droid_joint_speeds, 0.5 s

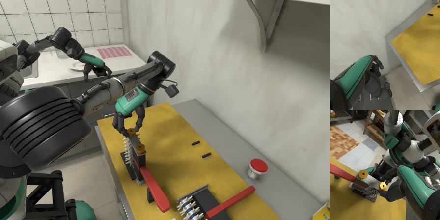R joints 148 22 -135 78 161 -113 -140, 430 -154 218, 0 0 -100, -100 3 0, 18, tips 16 30 124, 24 63 126, 6 63 125, -10 40 60, -21 40 55. L joints 127 74 -83 131 87 -90 57, 417 219 210, 0 0 -100, -100 0 0, 28, tips 16 -17 107, 16 -77 107, 6 -44 74, -10 -40 66, -22 -39 60. Torso joints 213. Base. Camera 298 -565 613, 42 69 -59, 87 -49 6

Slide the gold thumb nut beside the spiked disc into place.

[-0.06, 0.00, 0.11, -0.02, -0.03, -0.01, 0.09, 0.96, 0.000, 0.004, -0.002, 0.000, 0.000, 0.000, 0.000, -0.002, -0.001, -0.002, 0.003, -0.006, -0.001, 0.003, -0.006, 0.00, 0.01, 0.00, 0.00, 0.00, 0.00, -0.01, 0.71, 0.000, 0.000, 0.000, 0.000, 0.000, 0.000, 0.000, 0.000, 0.000, 0.000, 0.000, 0.000, 0.000, 0.000, 0.000, -0.001, 0.000, 0.000, 0.000]
